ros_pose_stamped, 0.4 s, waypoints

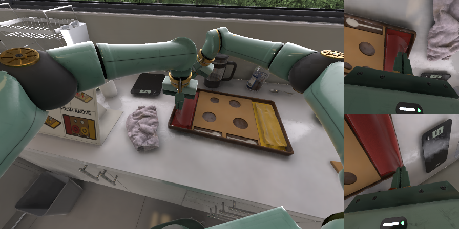R 681 -209 107, 27 33 -90, 43 80 42, 2. L 519 -120 103, 8 -5 -100, 47 88 0, 2. Base. Head -12 48. Camera 171 -17 454, 65 -14 -74, -21 -98 0
right_pose: {position: {x: 0.6807, y: -0.2087, z: 0.1067}, orientation: {x: 0.247, y: 0.944, z: 0.199, w: 0.093}}
right_gripper: {position: 0.0017}
left_pose: {position: {x: 0.5186, y: -0.1205, z: 0.1030}, orientation: {x: 0.244, y: 0.969, z: -0.012, w: 0.045}}
left_gripper: {position: 0.0017}
base: {forward: 0.0000, left: 0.0000, turn_left: 0.000}
head: {pan: -0.210, tilt: 0.838}

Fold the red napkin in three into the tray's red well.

right_pose: {position: {x: 0.6838, y: -0.2008, z: 0.0965}, orientation: {x: 0.247, y: 0.951, z: 0.165, w: 0.086}}
right_gripper: {position: 0.0010}
left_pose: {position: {x: 0.5219, y: -0.1128, z: 0.0923}, orientation: {x: 0.243, y: 0.969, z: -0.028, w: 0.041}}
left_gripper: {position: 0.0009}
head: {pan: -0.207, tilt: 0.838}
